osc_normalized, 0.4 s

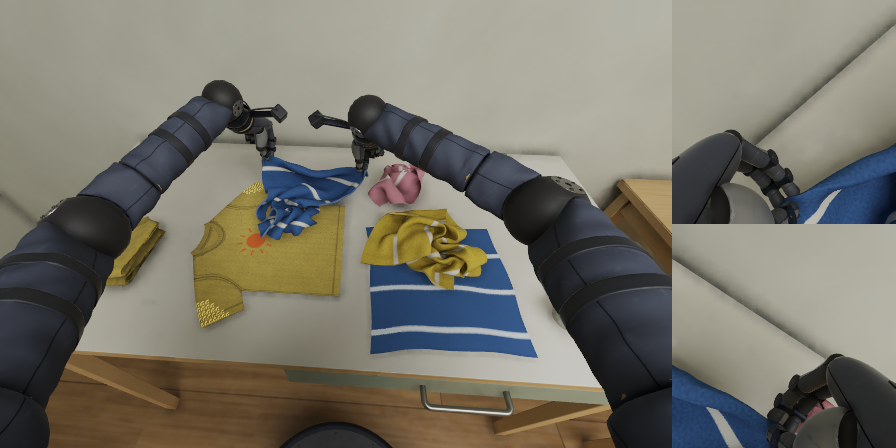R 718 -64 98, 0 0 -100, 98 -20 0, 0, tips 18 43 122, 23 58 125, 5 55 124, -10 43 56, -22 42 51. L 759 180 104, 0 -1 -100, -99 16 0, 0, tips 16 -44 122, 23 -59 125, 6 -57 123, -10 -43 56, -22 -42 51. Base. Head 0 49. Camera 129 0 553, 66 0 -75, 0 -100 0

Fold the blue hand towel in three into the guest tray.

[-0.055, 0.004, 0.267, -0.004, -0.004, 0.043, 1.00, 0.000, 0.000, 0.000, 0.000, 0.000, 0.000, 0.000, 0.000, 0.000, 0.000, 0.000, 0.000, 0.000, 0.000, 0.000, -0.100, 0.006, 0.272, 0.002, 0.002, 0.026, 0.99, 0.000, 0.000, 0.000, 0.000, 0.000, 0.000, 0.000, 0.000, 0.000, 0.000, 0.000, 0.000, 0.000, 0.000, 0.000, 0.000, 0.000, 0.000, 0.000, 0.000]
